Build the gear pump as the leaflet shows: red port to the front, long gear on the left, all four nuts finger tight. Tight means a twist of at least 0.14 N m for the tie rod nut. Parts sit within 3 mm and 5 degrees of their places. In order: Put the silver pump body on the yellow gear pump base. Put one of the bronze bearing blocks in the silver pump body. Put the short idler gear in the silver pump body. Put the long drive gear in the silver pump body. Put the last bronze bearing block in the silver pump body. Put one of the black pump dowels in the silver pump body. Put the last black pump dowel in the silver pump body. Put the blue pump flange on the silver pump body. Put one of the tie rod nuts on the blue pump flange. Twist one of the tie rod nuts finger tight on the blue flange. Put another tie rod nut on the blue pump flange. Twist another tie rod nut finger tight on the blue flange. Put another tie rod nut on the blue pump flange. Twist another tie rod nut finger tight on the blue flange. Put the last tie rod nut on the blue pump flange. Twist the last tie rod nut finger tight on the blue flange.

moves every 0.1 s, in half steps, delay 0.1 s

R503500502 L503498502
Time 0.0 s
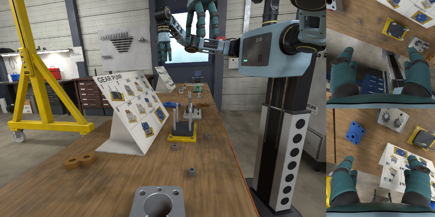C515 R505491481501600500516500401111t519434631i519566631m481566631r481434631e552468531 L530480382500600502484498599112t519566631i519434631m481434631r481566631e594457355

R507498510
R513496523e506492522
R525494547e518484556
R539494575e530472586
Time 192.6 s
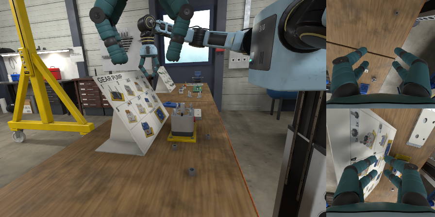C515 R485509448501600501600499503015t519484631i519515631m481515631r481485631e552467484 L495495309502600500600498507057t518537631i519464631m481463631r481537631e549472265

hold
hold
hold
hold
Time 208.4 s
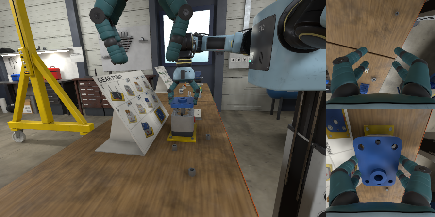C515 R521535410501600501598500479081t519446632i519544631m481544632r481446632e548474481 L495495309502600500600498506057t518537631i519464631m481463631r481537631e548472265

R503512502
R503514502
R503512502
hold
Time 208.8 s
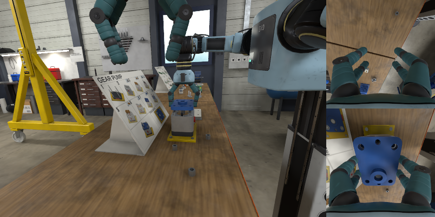C515 R521537410501600501598500479081t519446632i519544631m481544632r481446632e548475481 L495495309502600500600498506057t518537631i519464631m481463631r481537631e548472265

hold
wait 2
R504504501
R504512501
R504518501
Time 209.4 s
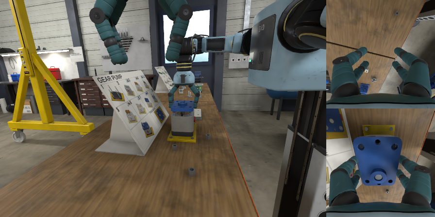C515 R521538410501600501598500479081t519446632i519544631m481544632r481446632e548476481 L495495309502600500600498506057t518537631i519464631m481463631r481537631e548472265

R503520502
R503518502
R504514501
R504508501
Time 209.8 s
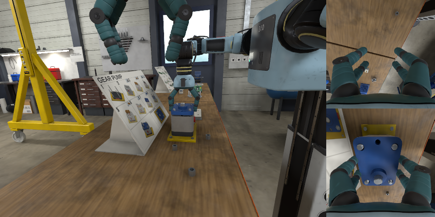C515 R521542410501600501598500479081t519446631i519544631m481544632r481446632e547477480 L495495309502600500600498506057t518537631i519464631m481463631r481537631e549472265

hold
hold
Rt500528498i500460488m500459488r500544493
hold
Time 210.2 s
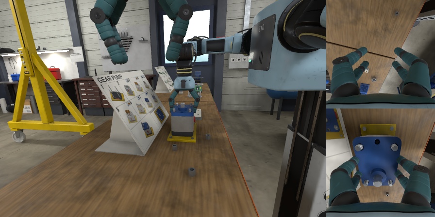C515 R522543410501600501598500479075t519448631i519540631m481540631r481448632e547478480 L495495309502600500600498506057t518537631i519464631m481463631r481537631e549472265

hold
R502502501t500514501i500479497m500478497r500523500
Rt500500501i500499500m500499500r500500501
Rt500498500i500501500m500501500r500498500
Rt500497500i500503500m500503500r500497500
Rt500491500i500515500m500515500r500491500
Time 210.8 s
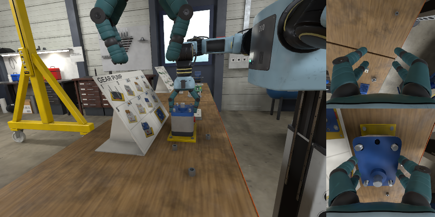C515 R522543410501600501598499479081t519445631i519543631m481543631r481445632e547478480 L495495309502600500600498506057t518537631i519464631m481463631r481537631e549472265

Rt500491501i500521499m500521499r500489500
R503500502t500491500i500519499m500519499
Rt499500500i500509499m500509499r500498499
Rt500503500i500501500m500501500r500504500
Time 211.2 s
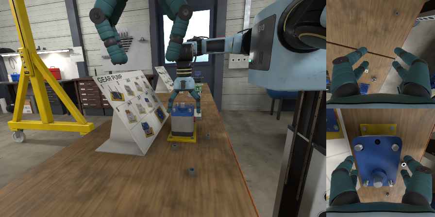C515 R521544410501600501598500479109t519435631i519560631m481560631r481435632e547478480 L495495309502600500600498506057t518537631i519464631m481463631r481537631e548472265

Rt500504500
R502494501
R502486501
R502470501
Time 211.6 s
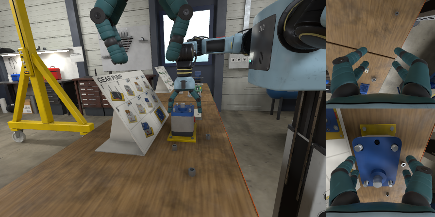C515 R522543410501600501598500479107t519439631i519562631m481562631r481438632e547478480 L495495309502600500600498506057t518537631i519464631m481463631r481537631e548472265

R504450501
R503434500
R502424497
R502430497
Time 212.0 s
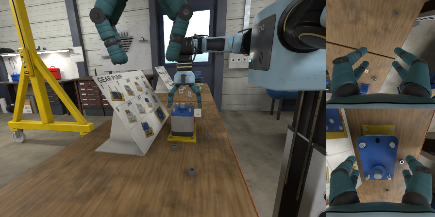C515 R522536410500600501598500479106t519439631i519562631m481562631r481439632e548475481 L495495309502600500600498506057t518537631i519464631m481463631r481537631e548472265

R502444497
R501466498
hold
hold
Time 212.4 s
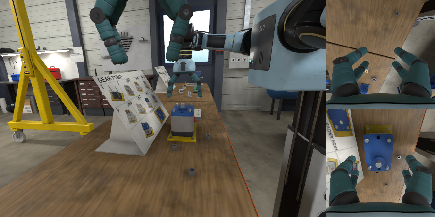C515 R522526409500600501598500479106t519439631i519562631m481562631r481439632e548471480 L495495309502600500600498507057t518537631i519464631m481463631r481537631e548472265

hold
hold
hold
R500502487500486500500t500511500i500488500m500488500r500511500e493492487
R495504471500470500500e482498471
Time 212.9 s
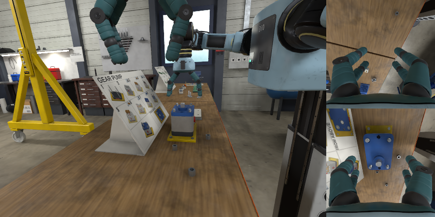C515 R521526409501600501598500479106t519439631i519562631m481561631r481439632e548471480 L495495309502600500600498506057t518537631i519464631m481463631r481537631e548472265

R486510442500446500500t500511499i500488500m500488500r500510499e467502445
R481514420500428500500t500510500i500489500m500489500r500509499
R477514405499416502500t500511500i500488500m500488500r500510499
R476514399499412502500t500512500i500488500m500488500r500511500
